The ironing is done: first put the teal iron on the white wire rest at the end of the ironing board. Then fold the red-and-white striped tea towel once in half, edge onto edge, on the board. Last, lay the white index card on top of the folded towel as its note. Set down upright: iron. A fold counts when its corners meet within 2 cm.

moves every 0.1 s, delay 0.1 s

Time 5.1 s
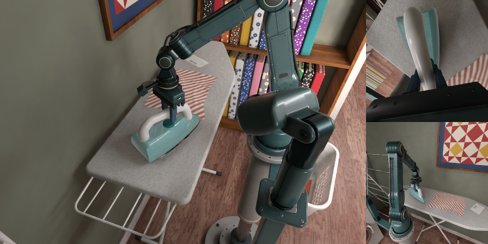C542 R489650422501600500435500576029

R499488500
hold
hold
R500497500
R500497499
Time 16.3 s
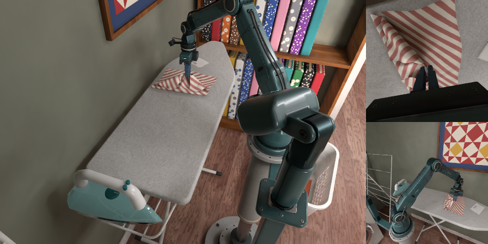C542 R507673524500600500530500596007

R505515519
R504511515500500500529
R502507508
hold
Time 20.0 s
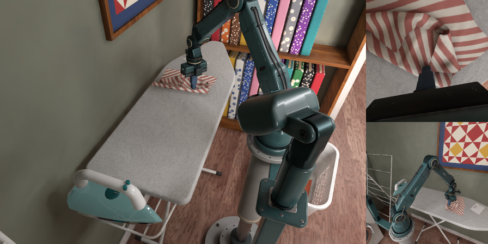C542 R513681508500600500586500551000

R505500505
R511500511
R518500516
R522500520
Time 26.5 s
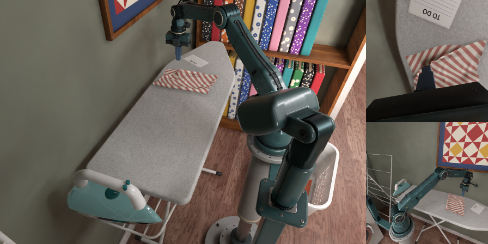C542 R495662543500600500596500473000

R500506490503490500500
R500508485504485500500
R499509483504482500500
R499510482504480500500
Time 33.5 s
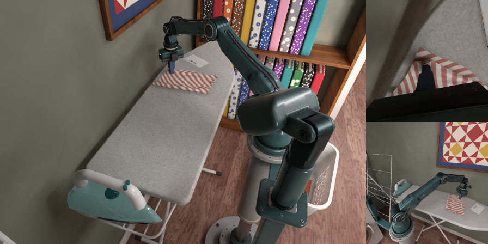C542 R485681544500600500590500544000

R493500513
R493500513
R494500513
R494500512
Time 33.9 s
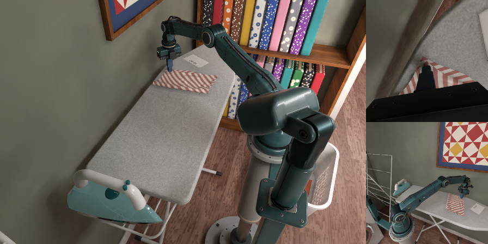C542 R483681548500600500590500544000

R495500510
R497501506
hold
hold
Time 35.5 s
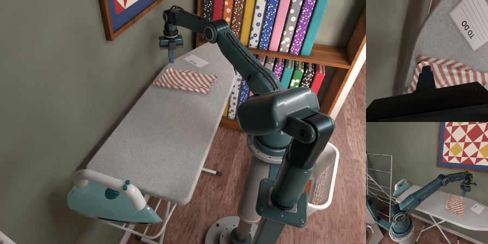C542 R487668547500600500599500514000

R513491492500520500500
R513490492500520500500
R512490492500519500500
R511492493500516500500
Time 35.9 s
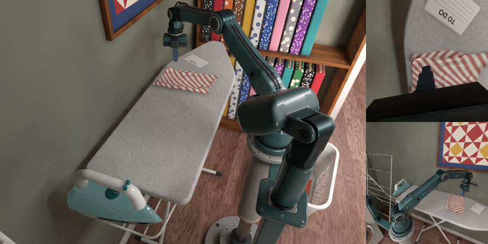C542 R493664544500600500599500485000

R508494495500512500500
R505496497500507500500
R502498499500503500500
hold
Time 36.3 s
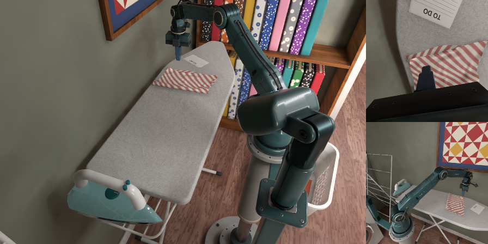C542 R495662543500600500596500474000

hold
R498503501500505500510
R495506502500511500512
R493508503500516500500
R492509503500518500520
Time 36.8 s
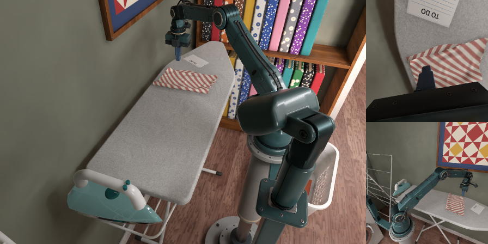C542 R494664543500600500593500464000

R491510503500520500500
R491511503500520500507
R491510504500520500500
R492510504500520500508
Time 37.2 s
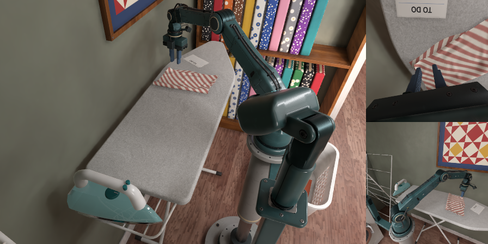C542 R490668545500600500577500436027

R492510503500520500500
R493511503500519500503
R493514503500515500500
R495518503500510500500
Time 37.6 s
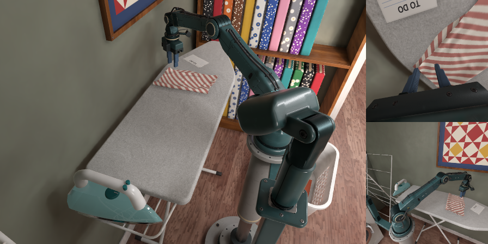C542 R487672546500600500560500420038

R497519501500505500500
R499517501
R499513500
R500510500
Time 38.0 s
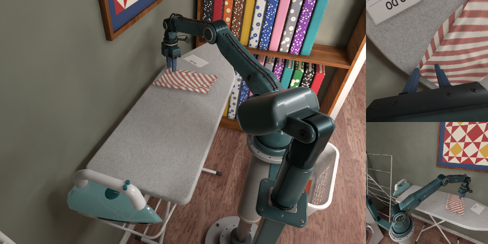C542 R486680547500600500554500416038

hold
hold
hold
R500501500500500500492
hold
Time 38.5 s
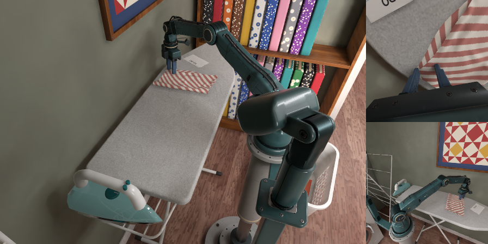C542 R486681547500600500554500416038

hold
hold
R500501500500500500507
hold
hold
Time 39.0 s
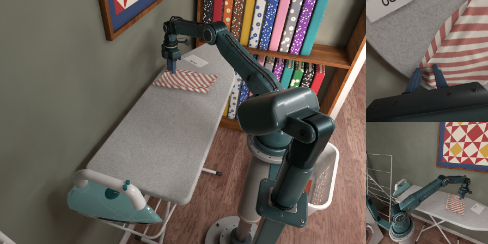C542 R486681547500600500554500416035

hold
hold
R500501502
R500501503
R500501503
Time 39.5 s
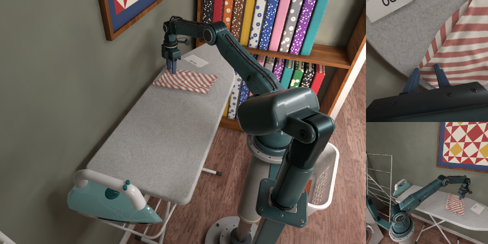C542 R486681547500600500554500416037

R500500502
R500493501
R501485500
R503478499500496500500
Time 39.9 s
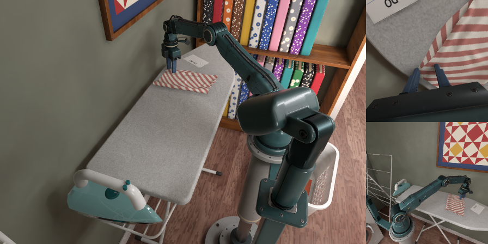C542 R486677547500600500555500416037

R505477498500492500500
R506481497500486500500
R507486496500483500500
R508489496500481500500
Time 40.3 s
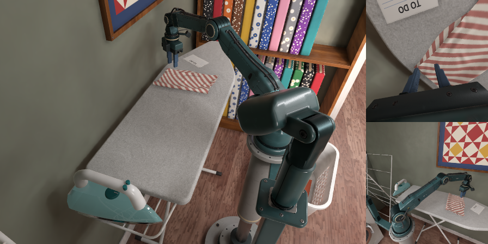C542 R488671546500600500568500427037

R508489496500480500500
R508489496500480500500
R508490495500480500500
R509490495500481500500
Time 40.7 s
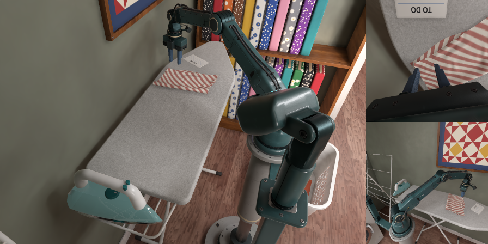C542 R492666544500600500586500449037

R509490496500481500500
R507492497500484500500
R505494497500488499500
R503496498500493499500
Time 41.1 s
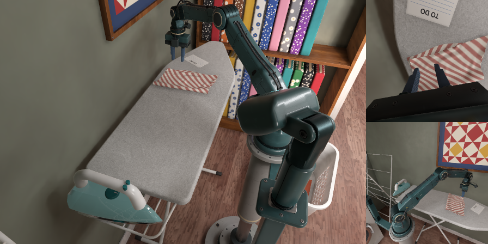C542 R495663543500600500595500470037

R501498499500497500500
hold
hold
hold
R504501505500495500506
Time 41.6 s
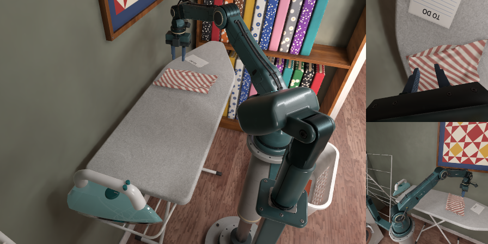C542 R495662543500600500596500473037

R509503511501489500514
R513504517501485500500
R514505519502483500523
R515505521502482501500
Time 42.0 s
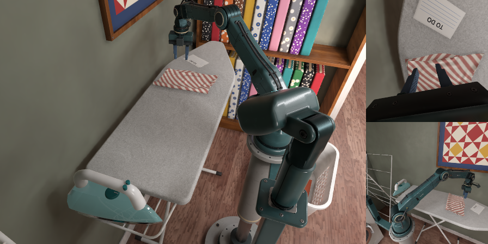C542 R500664550499600502600501495060

R516505521502481501508
R516505521502481500500
R515505520502481500509
R515505521502481501500
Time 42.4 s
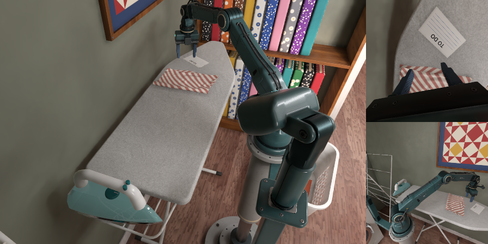C542 R506666557498600504598501519077

R515505521502481501508
R515505521503481500500
R515505521503481500509
R515505520502482500500
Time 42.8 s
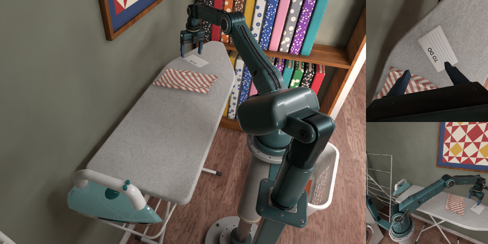C542 R512668566496600507589501545094

R515505520502482501505
R512504517502484501500
R510503513501488500500
R505502507501493500500
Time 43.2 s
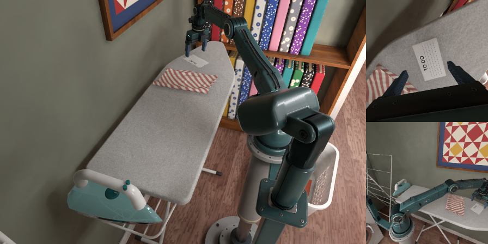C542 R517670573493599508577500564099

R503501504
hold
hold
hold
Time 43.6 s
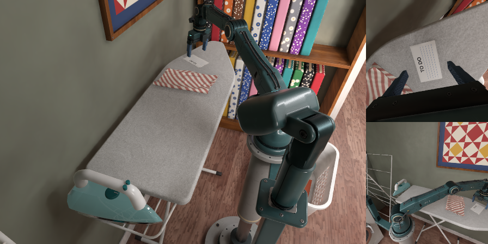C542 R518670574493599508575500566099

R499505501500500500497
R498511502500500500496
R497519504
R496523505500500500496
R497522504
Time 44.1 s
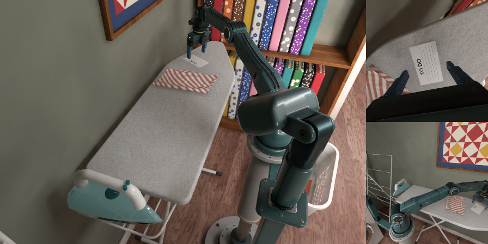C542 R517675575493599508575500566091

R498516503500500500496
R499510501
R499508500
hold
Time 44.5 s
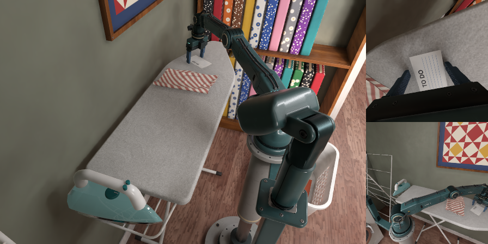C542 R516681576493599508575500566087

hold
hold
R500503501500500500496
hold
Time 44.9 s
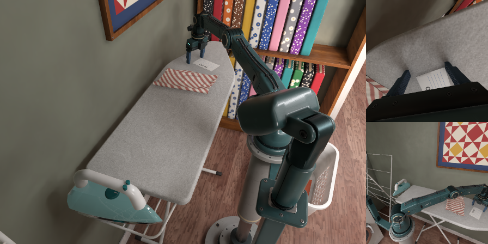C542 R516682576493599508575500566087

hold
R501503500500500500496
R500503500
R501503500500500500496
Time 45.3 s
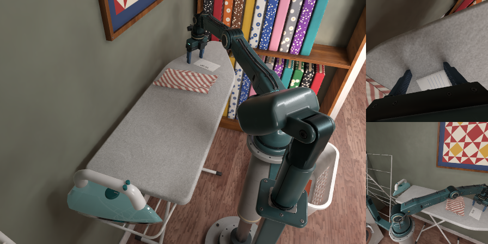C542 R516682576493599508575500566080

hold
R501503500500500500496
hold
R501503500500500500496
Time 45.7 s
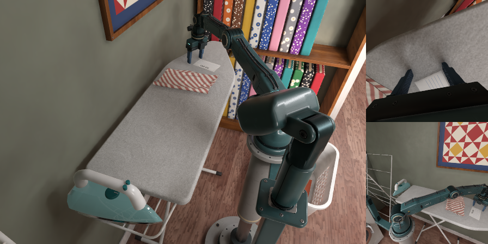C542 R516682576493599508575500566073

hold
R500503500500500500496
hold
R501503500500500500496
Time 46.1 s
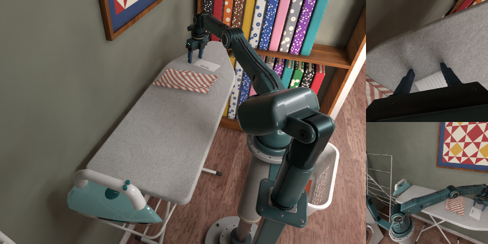C542 R516681576493599508575500566065

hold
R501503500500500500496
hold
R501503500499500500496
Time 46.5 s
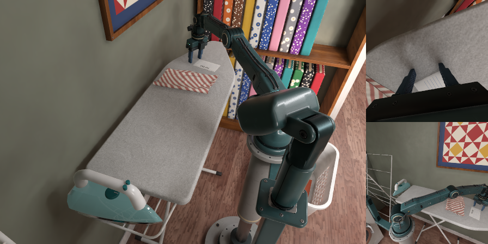C542 R516681576493599508575500566057

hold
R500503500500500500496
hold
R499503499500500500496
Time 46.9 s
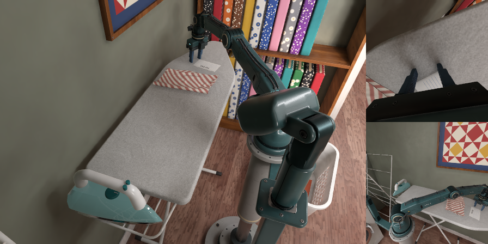C542 R517681576493599508575500566049

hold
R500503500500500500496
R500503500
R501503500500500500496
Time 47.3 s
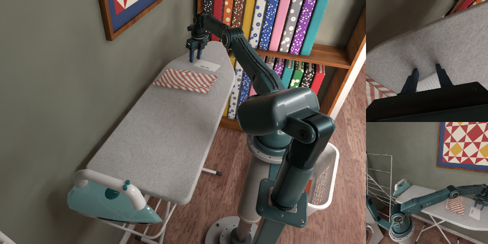C542 R516681576493599508575500566042

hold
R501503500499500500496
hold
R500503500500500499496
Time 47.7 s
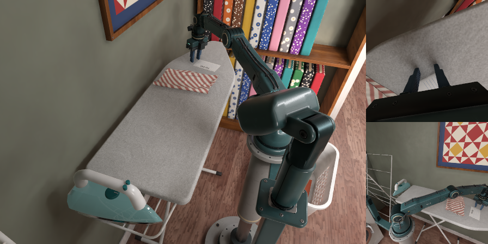C542 R516681576493599508575500566035

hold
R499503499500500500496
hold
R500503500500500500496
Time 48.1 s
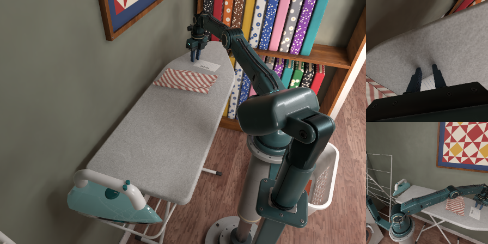C542 R516681576493599508575500566027

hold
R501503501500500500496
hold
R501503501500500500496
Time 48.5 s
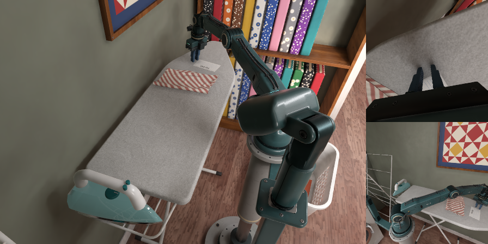C542 R516682576493599508575500566019

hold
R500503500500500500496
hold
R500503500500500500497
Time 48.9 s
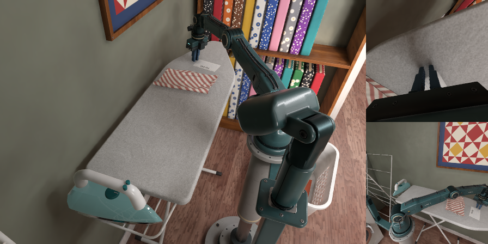C542 R516682576493599508575500566011

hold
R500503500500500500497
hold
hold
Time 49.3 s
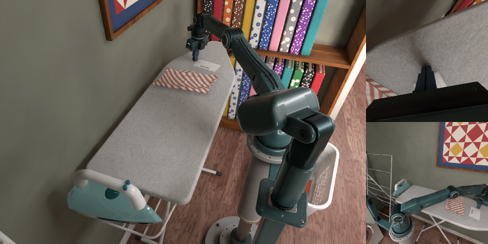C542 R516682576493599508575500566001

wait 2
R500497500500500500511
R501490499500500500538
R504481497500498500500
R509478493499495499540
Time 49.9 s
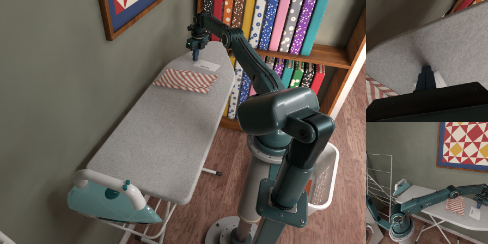C542 R517678575493599508574500567000

R516482486498490497540
R522488481497486496540
R526492478497484496540
R526494478497485496540
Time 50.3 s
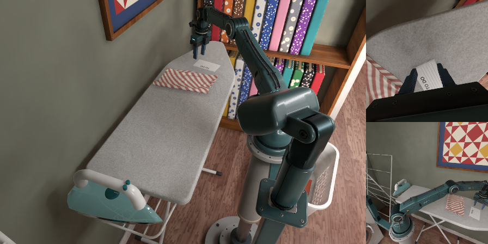C542 R524673570496600504564499577070

R520495482497488497500
R513497488498492498500
R507499494499496499500
R503500497499498499500
